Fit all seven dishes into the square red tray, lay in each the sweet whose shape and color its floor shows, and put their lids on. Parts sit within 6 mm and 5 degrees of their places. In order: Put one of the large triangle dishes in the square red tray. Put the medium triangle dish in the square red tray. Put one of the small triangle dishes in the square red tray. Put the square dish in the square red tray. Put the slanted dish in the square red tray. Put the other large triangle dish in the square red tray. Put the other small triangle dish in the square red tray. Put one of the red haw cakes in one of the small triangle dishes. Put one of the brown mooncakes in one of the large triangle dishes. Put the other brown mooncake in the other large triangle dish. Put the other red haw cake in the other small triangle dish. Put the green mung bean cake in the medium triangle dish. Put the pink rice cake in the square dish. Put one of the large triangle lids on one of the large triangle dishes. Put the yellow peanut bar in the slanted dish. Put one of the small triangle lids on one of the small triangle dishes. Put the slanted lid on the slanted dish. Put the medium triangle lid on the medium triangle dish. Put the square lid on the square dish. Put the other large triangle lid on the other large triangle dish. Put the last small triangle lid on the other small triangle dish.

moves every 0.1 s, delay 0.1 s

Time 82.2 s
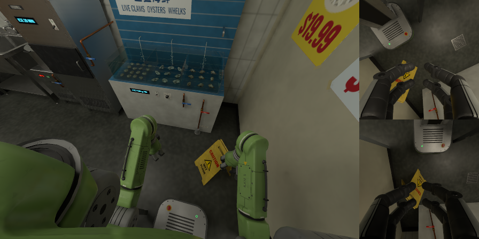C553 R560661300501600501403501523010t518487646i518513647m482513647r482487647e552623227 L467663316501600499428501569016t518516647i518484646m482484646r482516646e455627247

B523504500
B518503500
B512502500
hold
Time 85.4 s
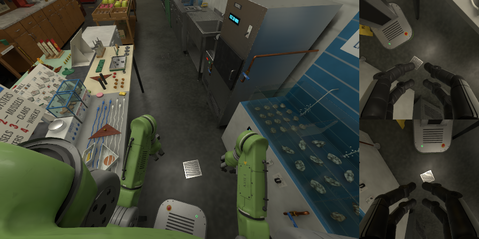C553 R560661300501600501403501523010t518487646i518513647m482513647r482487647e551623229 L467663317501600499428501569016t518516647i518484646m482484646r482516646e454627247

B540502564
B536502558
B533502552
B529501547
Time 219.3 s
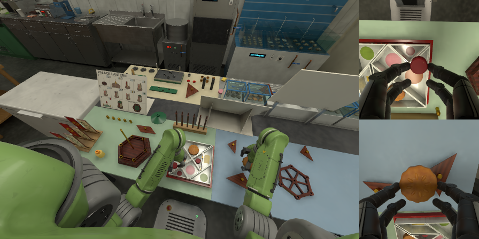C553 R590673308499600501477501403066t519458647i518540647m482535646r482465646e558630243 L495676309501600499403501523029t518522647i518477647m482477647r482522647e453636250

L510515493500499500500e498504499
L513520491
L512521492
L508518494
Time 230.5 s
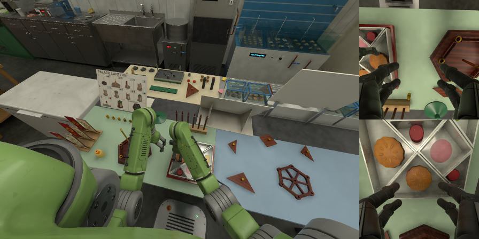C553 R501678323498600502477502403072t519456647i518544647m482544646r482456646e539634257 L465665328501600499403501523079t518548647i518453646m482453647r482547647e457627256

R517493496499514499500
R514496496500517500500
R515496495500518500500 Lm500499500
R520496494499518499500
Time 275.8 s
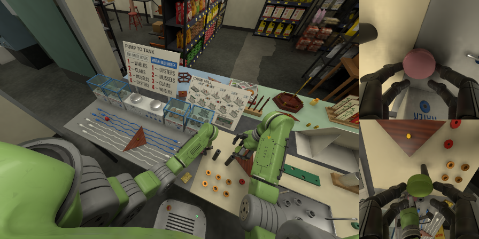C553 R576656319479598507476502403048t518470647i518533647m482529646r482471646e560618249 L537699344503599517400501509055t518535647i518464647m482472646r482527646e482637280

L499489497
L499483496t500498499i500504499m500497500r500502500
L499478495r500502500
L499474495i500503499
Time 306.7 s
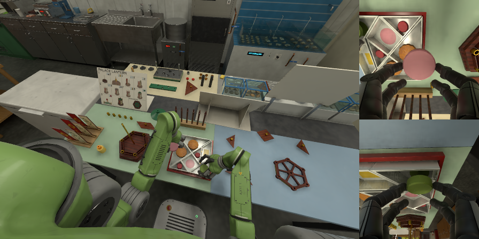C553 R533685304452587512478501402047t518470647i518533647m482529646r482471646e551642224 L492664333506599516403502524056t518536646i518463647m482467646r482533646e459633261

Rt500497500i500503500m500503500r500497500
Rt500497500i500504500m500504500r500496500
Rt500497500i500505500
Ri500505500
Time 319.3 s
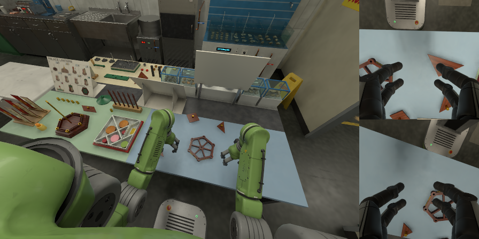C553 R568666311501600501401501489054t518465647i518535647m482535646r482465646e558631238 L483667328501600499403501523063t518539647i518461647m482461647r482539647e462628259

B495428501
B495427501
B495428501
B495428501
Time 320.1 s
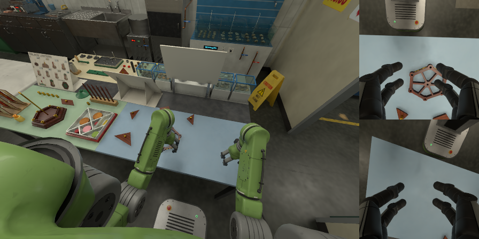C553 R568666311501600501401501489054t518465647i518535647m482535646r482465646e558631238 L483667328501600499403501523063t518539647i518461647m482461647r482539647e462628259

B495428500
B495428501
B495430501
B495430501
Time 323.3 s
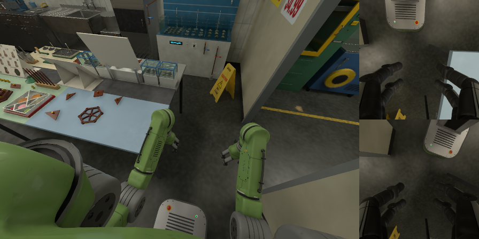C553 R568666311500600501401501489054t518465647i518535647m482535646r482465646e554631240 L483667328500600499403500523063t518539647i518461647m482461647r482539647e458628260

B499494500
hold
hold
hold
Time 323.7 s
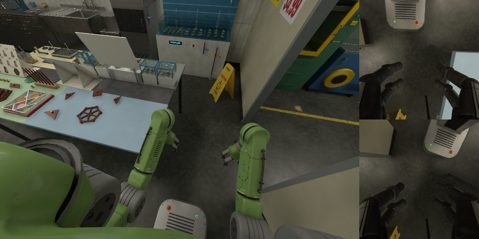C553 R568666311500600501401501489054t518465647i518535647m482535646r482465646e554631240 L483666328500600500403500523063t518539647i518461647m482461647r482539647e458628260

hold
B501500500
B504500500
B507500500
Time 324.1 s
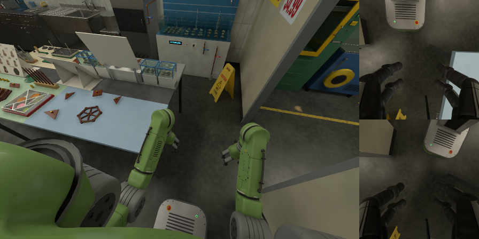C553 R568666311501600501401501489054t518465647i518535647m482535646r482465646e554631240 L483667328501600499403501523063t518539647i518461647m482461647r482539647e459628261

B509500500
B511500500
B514500500
B517500500
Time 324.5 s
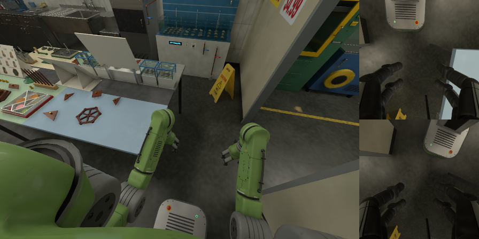C553 R568666311501600501401501489054t518465647i518535647m482535646r482465646e554631240 L483667328501600500403501523063t518539647i518461647m482461647r482539647e458628261

B519500500
B522500500
B524500500
B526499500
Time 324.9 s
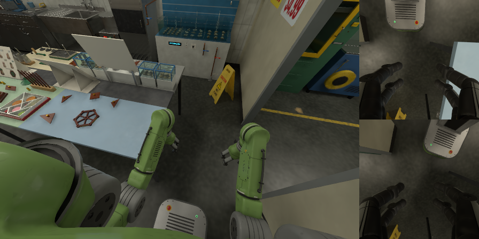C553 R568666311501600501401501489054t518465647i518535647m482535646r482465646e555631241 L483666328501600500403501523063t518539647i518461647m482461647r482539647e459628262

B529499500
B532500499
B533500499
B535500500
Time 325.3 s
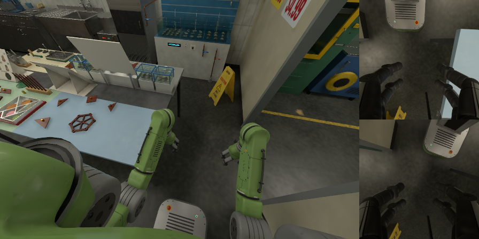C553 R568666311501600501401501489054t518465647i518535647m482535646r482465646e554631242 L483666328500600500403501523063t518539647i518461647m482461647r482539647e459628262

B538500500
B540500500
B542500500
B544500500
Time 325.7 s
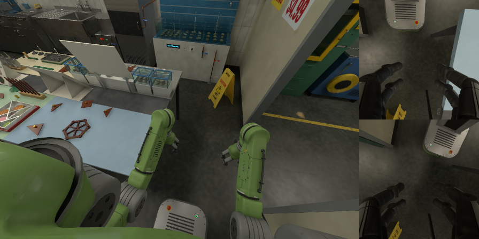C553 R568666311501600501401501489054t518465647i518535647m482535646r482465646e555631242 L483667328501600500403501523063t518539647i518461647m482461647r482539647e459628263

B546500499
B548500499
B550500500
B551500500
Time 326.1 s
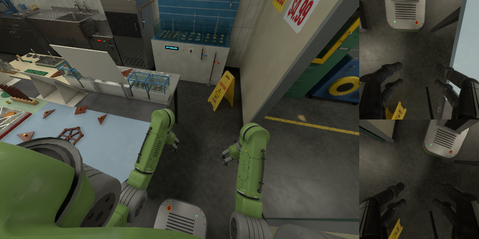C553 R568666311501600501401501489054t518465647i518535647m482535646r482465646e555631243 L483667328501600500403501523063t518539647i518461647m482461647r482539647e459628263

B553500500
B555500500
B556499500
B557499499
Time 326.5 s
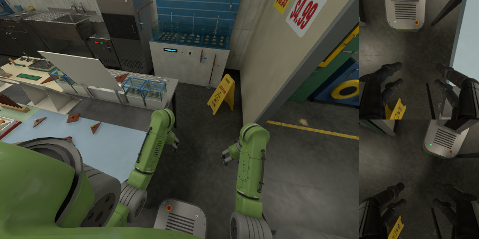C553 R568666311501600501401501489054t518465647i518535647m482535646r482465646e555631243 L483667328501600500403501523063t518539647i518461647m482461647r482539647e459628263

B559500499
B560500500
B561500500
B563500500
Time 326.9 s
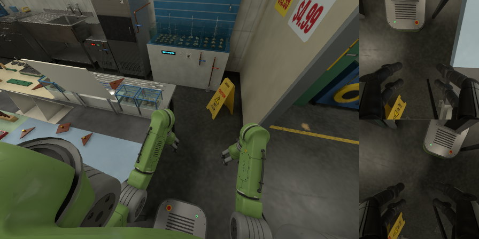C553 R568666311501600501401501489054t518465647i518535647m482535646r482465646e555631243 L483667328501600499403501523063t518539647i518461647m482461647r482539647e459628264

B563500499
B564499499
B565500499
B566500500
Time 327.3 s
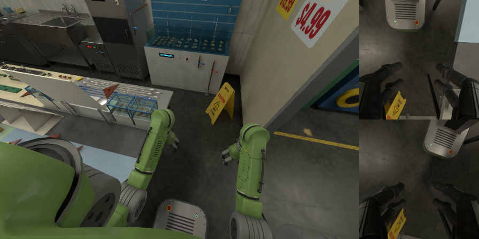C553 R568666311501600501401501489054t518465647i518535647m482535646r482465646e555631243 L483667328501600499403501523063t518539647i518461647m482461647r482539647e459628264

B566500500
B567499500
B567500499
B567500499
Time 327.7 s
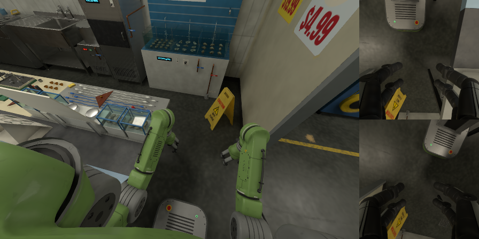C553 R568666311501600501401501489054t518465647i518535647m482535646r482465646e554631240 L483667328501600499403501523063t518539647i518461647m482461647r482539647e458628260

B567500500
B568500500
B568500500
B568500499
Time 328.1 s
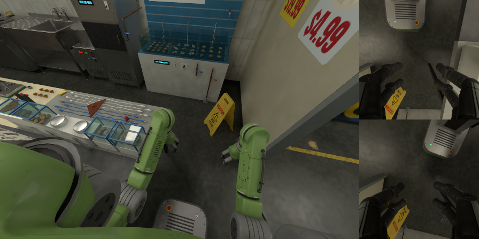C553 R568666311501600501401501489054t518465647i518535647m482535646r482465646e555631243 L483667328501600500403501523063t518539647i518461647m482461647r482539647e459628264

B567499499
B567499500
B566500500
B566500500
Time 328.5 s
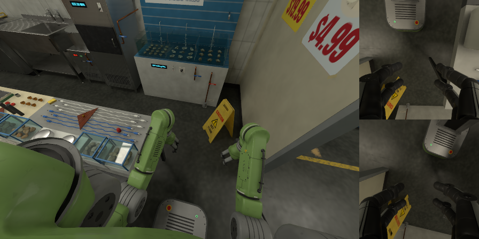C553 R568666311501600501401501489054t518465647i518535647m482535646r482465646e555631243 L483667328501600499403501523063t518539647i518461647m482461647r482539647e459628263

B566500499
B565500500
B564500500
B563500500
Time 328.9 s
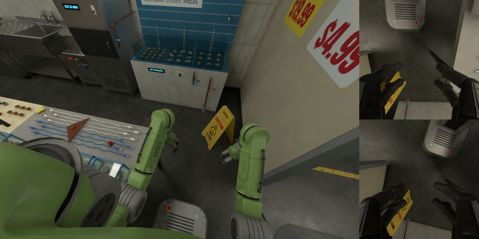C553 R568666311501600501401501489054t518465647i518535647m482535646r482465646e555631243 L483667328501600499403501523063t518539647i518461647m482461647r482539647e459628263

B562500499
B561499499
B560499499
B559500500
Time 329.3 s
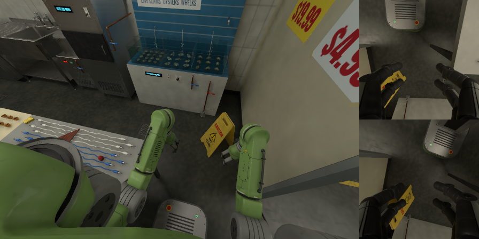C553 R568666311501600501401501489054t518465647i518535647m482535646r482465646e554631239 L483667328501600499403501523063t518539647i518461647m482461647r482539647e458628260

B557500500
B556500500
B555500499
B553500499
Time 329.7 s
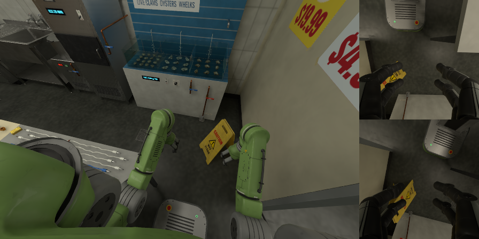C553 R568666311501600501401501489054t518465647i518535647m482535646r482465646e555631242 L483667328500600499403501523063t518539647i518461647m482461647r482539647e459628263

B551500500
B549500500
B548500500
B546499500
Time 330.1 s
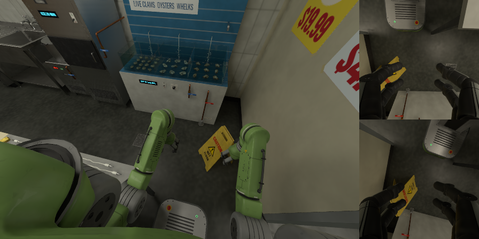C553 R568666311501600501401501489054t518465647i518535647m482535646r482465646e555631242 L483667328501600499403501523063t518539647i518461647m482461647r482539647e459628262

B544500500
B542500499
B540500499
B538500500
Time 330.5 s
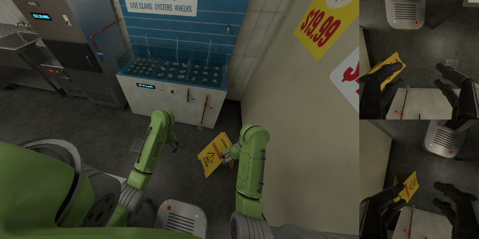C553 R568666311501600501401501489054t518465647i518535647m482535646r482465646e554631241 L483667327501600499403501523063t518539647i518461647m482461647r482539647e459628262

B536500500
B533500500
B531500500
B529500500
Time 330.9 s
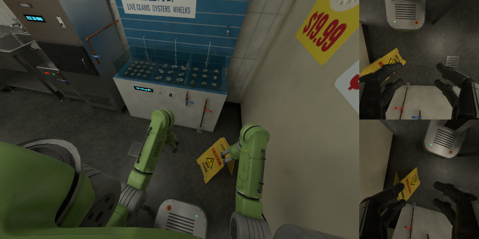C553 R568666311501600501401501489054t518465647i518535647m482535646r482465646e554631241 L483667327501600499403501523063t518539647i518461647m482461647r482539647e459628261

B527500500
B524500500
B521500500
B519499500
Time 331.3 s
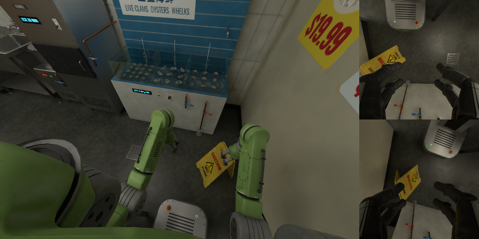C553 R568666311501600501401501489054t518465647i518535647m482535646r482465646e554631240 L483667327501600499403501523063t518539647i518461647m482461647r482539647e458628261

B516500500
B514500500
B511500499
B509500500
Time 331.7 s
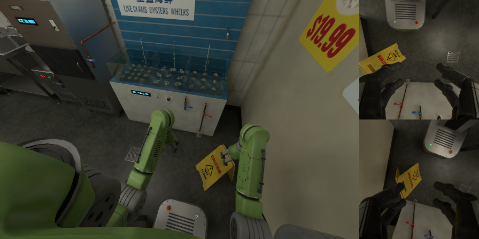C553 R568666311501600501401501489054t518465647i518535647m482535646r482465646e554631240 L483667327501600499403501523063t518539647i518461647m482461647r482539647e458628260

B506500500
B504500500
hold
hold
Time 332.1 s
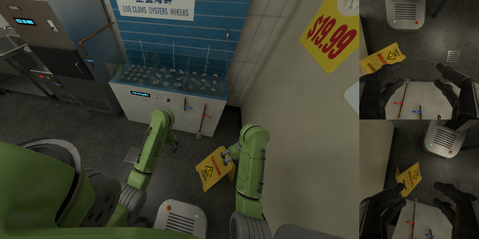C553 R568666311501600501401501489054t518465647i518535647m482535646r482465646e554631239 L483667327501600499403501523063t518539647i518461647m482461647r482539647e458628260

hold
hold
B503500504
B507500511
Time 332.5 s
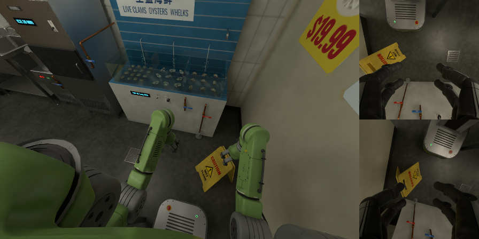C553 R568666311501600501401501489054t518465647i518535647m482535646r482465646e554631240 L483667328501600500403501523063t518539647i518461647m482461647r482539647e458628261

B511500519
B515500525
B519500532
B523500538
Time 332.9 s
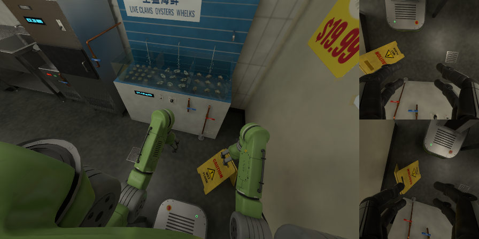C553 R568666311501600501401501489054t518465647i518535647m482535646r482465646e554631242 L483666328501600500403501523063t518539647i518461647m482461647r482539647e458628261

B527501545
B531501550
B534501556
B536501561
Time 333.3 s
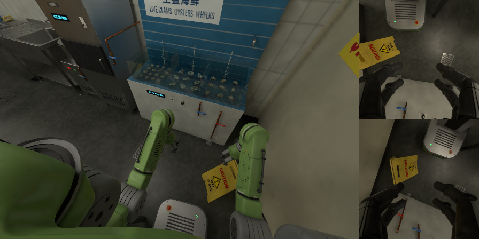C553 R568666311501600501401501489054t518465647i518535647m482535646r482465646e554631243 L483666328501600500403501523063t518539647i518461647m482461647r482539647e458628262

B539502567
B542502571
B545502575
B547502578
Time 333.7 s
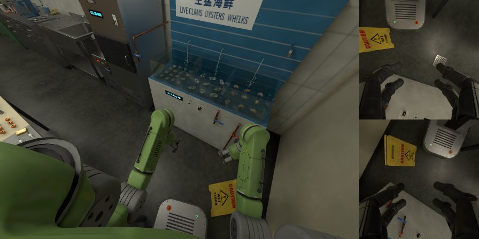C553 R568666311501600501401501489054t518465647i518535647m482535646r482465646e554631240 L483666328500600500403501523063t518539647i518461647m482461647r482539647e458628261

B549503582
B550503584
B551503585
B552503587
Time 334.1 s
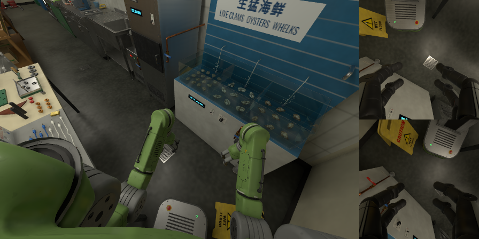C553 R568666311500600501401501489054t518465647i518535647m482535646r482465646e554631244 L483667328500600499403501523063t518539647i518461647m482461647r482539647e457628262

B552504588
B552504588
B552503588
B551503586
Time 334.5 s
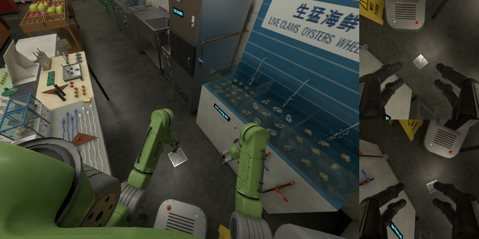C553 R568666311500600501401501489054t518465647i518535647m482535646r482465646e554631244 L483667328500600499403501523063t518539647i518461647m482461647r482539647e457628261

B551503585
B550503583
B548502580
B546502577
